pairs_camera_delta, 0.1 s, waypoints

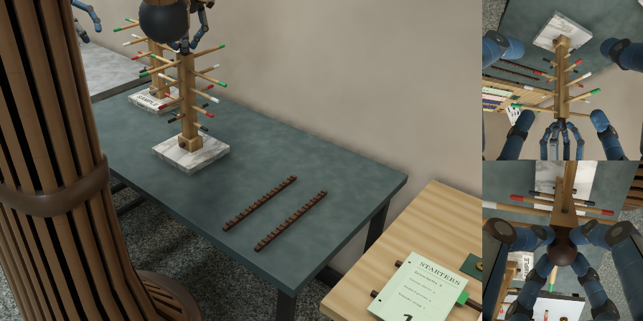R -178 -363 1393, -1 82 57, -98 11 -17, 31, tips 0 -26 178, 25 0 178, 0 25 178, -26 0 178. L -516 -385 1428, 54 73 42, -51 -12 85, 120, tips 0 70 179, 70 0 179, 0 -70 179, -69 0 179. Camera 1657, 1 -83 -56

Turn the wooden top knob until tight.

R: position x=-1 y=+0 z=+1 rotation rx=-0.2 ry=+13.0 rz=+9.3 grip=-15 thumb thumb_x=+0 thumb_y=+5 thumb_z=-2 index index_x=-11 index_y=+1 index_z=-5 middle middle_x=+0 middle_y=-11 middle_z=-5 ring ring_x=+10 ring_y=+0 ring_z=-4 | L: position x=+0 y=+0 z=+0 rotation rx=+0.1 ry=+0.0 rz=+0.0 grip=-1 index index_x=-1 index_y=+0 index_z=+0 middle middle_x=+0 middle_y=+0 middle_z=+0 ring ring_x=+0 ring_y=+0 ring_z=+0
